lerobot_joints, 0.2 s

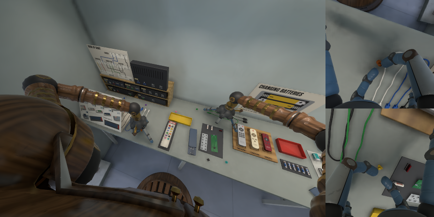R joints 41 79 -110 82 81 -69 -109, 740 -256 40, 0 1 -100, -90 44 0, 17, tips 0 -19 163, 144 0 159, 0 18 163, -146 0 158. L joints 69 87 -131 127 59 -61 39, 442 342 18, 0 0 -100, -88 47 0, 17, tips 0 18 163, 146 0 157, 0 -18 163, -145 0 158. Torso joints 401. Base. Head 20 52. Camera 108 27 839, 58 21 -79, 34 -94 0
{"right_j1.pos": 41.3, "right_j2.pos": 78.8, "right_j3.pos": -109.8, "right_j4.pos": 82.3, "right_j5.pos": 81.1, "right_j6.pos": -68.6, "right_j7.pos": -109.1, "right_grip.pos": 9, "right_thumb_x.pos": 0.0, "right_thumb_y.pos": -18.7, "right_thumb_z.pos": 163.0, "right_index_x.pos": 144.4, "right_index_y.pos": -0.2, "right_index_z.pos": 159.1, "right_middle_x.pos": 0.4, "right_middle_y.pos": 18.2, "right_middle_z.pos": 162.6, "right_ring_x.pos": -145.8, "right_ring_y.pos": 0.1, "right_ring_z.pos": 157.6, "left_j1.pos": 69.5, "left_j2.pos": 86.5, "left_j3.pos": -131.1, "left_j4.pos": 126.5, "left_j5.pos": 59.4, "left_j6.pos": -60.6, "left_j7.pos": 38.6, "left_grip.pos": 9, "left_thumb_x.pos": 0.0, "left_thumb_y.pos": 18.5, "left_thumb_z.pos": 163.3, "left_index_x.pos": 145.9, "left_index_y.pos": 0.0, "left_index_z.pos": 157.4, "left_middle_x.pos": -0.3, "left_middle_y.pos": -18.3, "left_middle_z.pos": 163.3, "left_ring_x.pos": -145.5, "left_ring_y.pos": 0.0, "left_ring_z.pos": 157.9, "t1.pos": 400.9, "forward.pos": 0.0, "left.pos": 0.0, "turn_left.pos": 0.0, "pan.pos": 20.0, "tilt.pos": 51.6}

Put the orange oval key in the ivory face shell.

{"right_j1.pos": 41.2, "right_j2.pos": 78.8, "right_j3.pos": -109.8, "right_j4.pos": 82.2, "right_j5.pos": 81.2, "right_j6.pos": -68.6, "right_j7.pos": -109.1, "right_grip.pos": 9, "right_thumb_x.pos": 0.0, "right_thumb_y.pos": -18.7, "right_thumb_z.pos": 162.9, "right_index_x.pos": 146.1, "right_index_y.pos": -0.2, "right_index_z.pos": 158.1, "right_middle_x.pos": 0.4, "right_middle_y.pos": 18.3, "right_middle_z.pos": 162.6, "right_ring_x.pos": -145.7, "right_ring_y.pos": 0.1, "right_ring_z.pos": 157.7, "left_j1.pos": 69.4, "left_j2.pos": 86.0, "left_j3.pos": -131.5, "left_j4.pos": 126.1, "left_j5.pos": 59.0, "left_j6.pos": -60.5, "left_j7.pos": 38.5, "left_grip.pos": 9, "left_thumb_x.pos": 0.0, "left_thumb_y.pos": 18.5, "left_thumb_z.pos": 163.3, "left_index_x.pos": 145.8, "left_index_y.pos": 0.0, "left_index_z.pos": 158.1, "left_middle_x.pos": -0.3, "left_middle_y.pos": -18.5, "left_middle_z.pos": 163.2, "left_ring_x.pos": -144.9, "left_ring_y.pos": 0.0, "left_ring_z.pos": 158.0, "t1.pos": 400.9, "forward.pos": 0.0, "left.pos": 0.0, "turn_left.pos": 0.0, "pan.pos": 19.9, "tilt.pos": 51.6}
